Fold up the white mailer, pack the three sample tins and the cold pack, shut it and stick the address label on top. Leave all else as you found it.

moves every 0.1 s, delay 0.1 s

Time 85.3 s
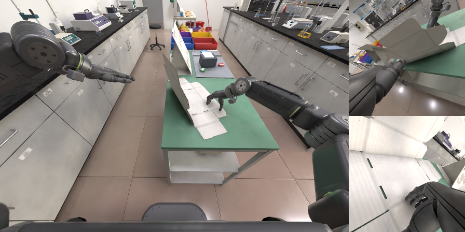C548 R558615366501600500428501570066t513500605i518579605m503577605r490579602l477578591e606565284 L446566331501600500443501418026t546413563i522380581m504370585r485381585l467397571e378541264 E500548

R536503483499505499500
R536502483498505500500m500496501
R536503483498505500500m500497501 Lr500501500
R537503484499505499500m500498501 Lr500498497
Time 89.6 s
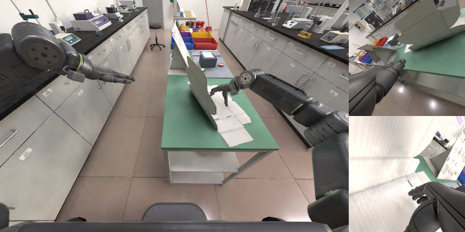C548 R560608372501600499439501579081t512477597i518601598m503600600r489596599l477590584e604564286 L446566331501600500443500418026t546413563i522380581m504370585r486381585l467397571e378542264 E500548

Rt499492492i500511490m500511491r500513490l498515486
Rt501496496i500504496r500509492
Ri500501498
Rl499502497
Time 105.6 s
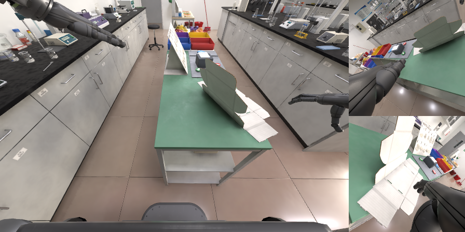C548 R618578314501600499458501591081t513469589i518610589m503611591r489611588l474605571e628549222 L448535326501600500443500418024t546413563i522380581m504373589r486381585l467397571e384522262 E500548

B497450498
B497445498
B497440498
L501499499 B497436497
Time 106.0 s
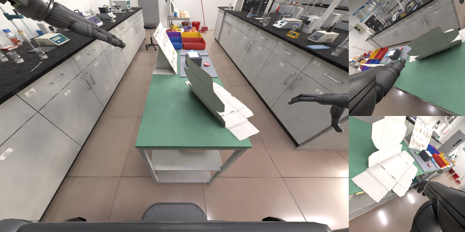C548 R618578314501600499458501591081t513469589i518610589m503611591r489611588l474605571e628549222 L448535326500600500443500418024t546413563i522380581m504373589r486381585l467397571e384522262 E500548

B496433497
B496431497
B496431497
B496431497
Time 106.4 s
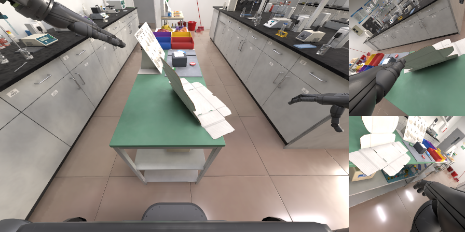C548 R618579314501600499458501591081t513469589i518610589m503611591r489611588l474605571e627549222 L448534326500600500443500418024t546413563i522380581m504373589r486381585l467397571e383522262 E500548

B496433497
B497436497
B497439497
B497444498
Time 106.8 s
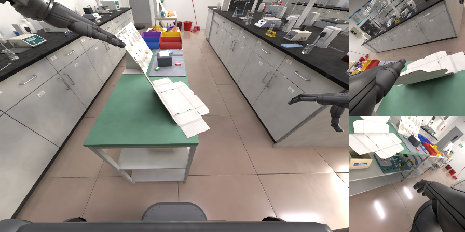C548 R618579314501600499458501591081t513469589i518610589m503611591r489611588l474605571e627549222 L448534326500600500443500418024t546413563i522380581m504373589r486381585l467397571e383522262 E500548

B497450498
Lr500501500 B497456498
Lr500498497 B498463498
B499471499
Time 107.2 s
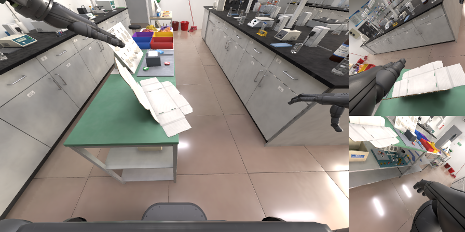C548 R617579314501600499458501591081t513469589i518610589m503611591r489611588l474605571e625549222 L447534326500600500443500418024t546413563i522380581m504373588r486382587l467397571e380522262 E500548

B499479499
B499487500
hold
B500496504
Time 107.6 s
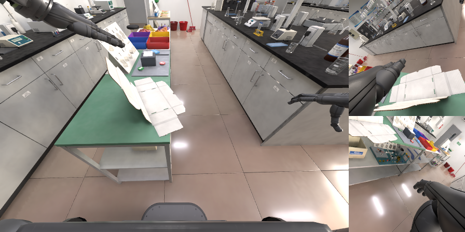C548 R617579314501600499458501591081t513469589i518610589m503611591r489611588l474605571e626549222 L447534326500600499443500418024t546413563i522380581m504373588r486381586l467397571e382522262 E500548

B500492511
B500487518
B500482525
B501476532
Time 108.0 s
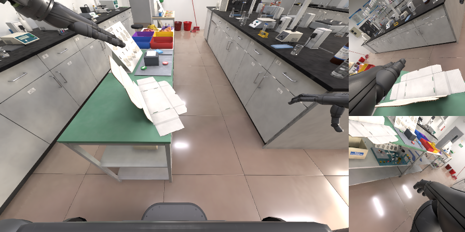C548 R618578314501600499458501591081t513469589i518610589m503611591r489611588l474605571e628549222 L448535326500600500443500418024t546413563i522380581m504373588r486381585l467397571e384522262 E500548

B501470538
B501466544
B502462550
B503458556
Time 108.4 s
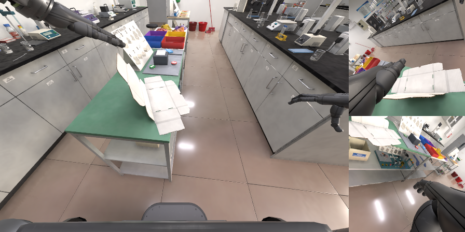C548 R618578314501600499458501591081t513469589i518610589m503611591r489611588l474605571e628550222 L448534326500600500443500418024t546413563i522380581m504373588r486381585l467397571e383522262 E500548

B503454561
B503450566
B503446571
B504443575
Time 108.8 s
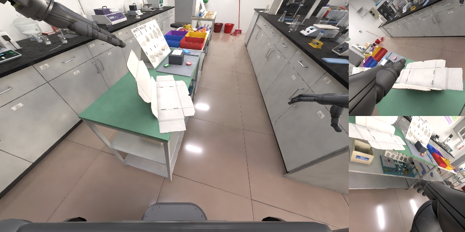C548 R618578315501600499458501591081t513469589i518610589m503611591r489611588l474605571e628550222 L448535326500600500443500418024t546413563i522380581m504373588r486381585l467397571e384522262 E500548

B504441578
B504439581
B505437583
B505436585
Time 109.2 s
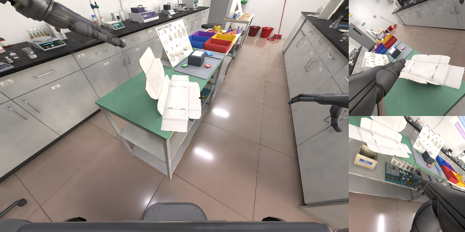C548 R618578315501600499458501591081t513469589i518610589m503611591r489611588l474605571e628550223 L448534326500600500443500418024t546413563i522380581m504373588r486381585l467397571e383522263 E500548

B505435586
Lr500501500 B505435587
Lr500498497 B505434587
Lm500498497 B505434587
